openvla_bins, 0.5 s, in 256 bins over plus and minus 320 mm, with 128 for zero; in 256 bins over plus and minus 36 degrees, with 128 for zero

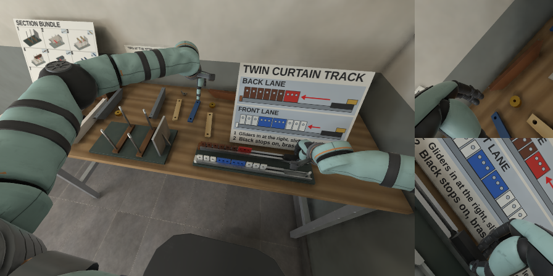R 325 70 588, 13 58 81, 14 -82 56, 12, tips 13 28 104, 18 52 105, 4 52 105. L -26 -192 670, 2 62 78, -19 77 -61, 81, tips 13 11 103, 18 -89 104, 3 -89 106. Base. Head 12 46. Camera 550, -2 -62 -78

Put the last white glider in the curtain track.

128 128 129 122 128 128 0 128 128 128 128 128 128 128 128 128 128 128 128 128 128 128 255 128 128 128 128 128 128 128 128 128 128 128 128 128 128
